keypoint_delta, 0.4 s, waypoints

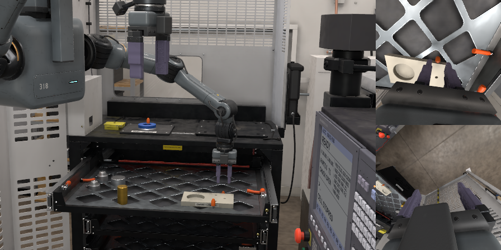R -80 98 1048, 0 100 0, -45 0 -89, 94. L 155 610 1880, 0 100 0, 99 0 -10, 33. Base. Camera 1726, 0 20 98, 100 -2 0

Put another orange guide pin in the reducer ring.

L499547497501501500501501500 B500500500
